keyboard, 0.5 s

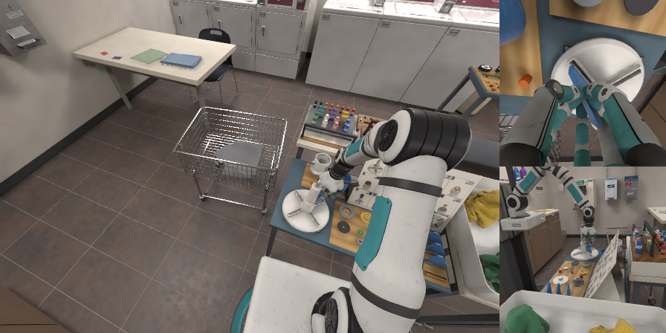R 342 815 472, -10 99 -4, -92 -11 -39, 11, tips 0 -11 144, 9 -2 146, 10 11 145, -10 12 145, -10 -2 147. Base. Camera 1644, 0 79 62, 100 0 0

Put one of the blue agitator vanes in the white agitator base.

> d2 s1 x11 middle -1 0 0 little 2 -1 -1
